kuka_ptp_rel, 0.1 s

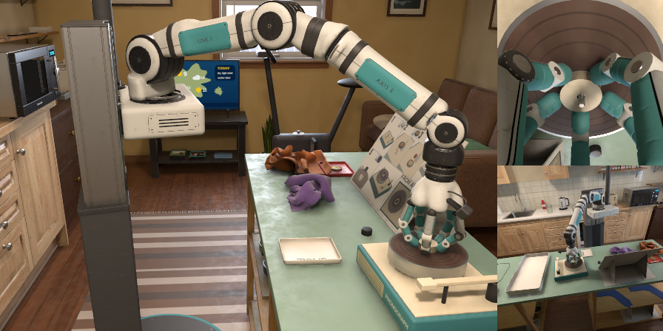R joints 44 69 53 -1 58 -160, 561 -507 107, 0 1 -100, -44 90 1, 36, tips 0 -25 145, 25 -7 145, 17 21 145, -15 21 145, -25 -8 145. Torso joints 788. Base. Camera -49 -1200 573, 27 90 -33, 96 -28 1

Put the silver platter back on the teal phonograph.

PTP_REL {A1 -0.01, A2 -0.64, A3 0.39, A4 0.00, A5 0.24, A6 0.01}
GRIP(59.8)
SET_thumb({thumb_x 0.0, thumb_y -2.9, thumb_z 0.7})
SET_index({index_x 3.3, index_y -1.1, index_z 0.8})
SET_middle({middle_x 1.6, middle_y 2.6, middle_z 0.4})
SET_ring({ring_x -2.0, ring_y 2.7, ring_z 0.8})
SET_little({little_x -2.8, little_y -1.1, little_z 0.4})
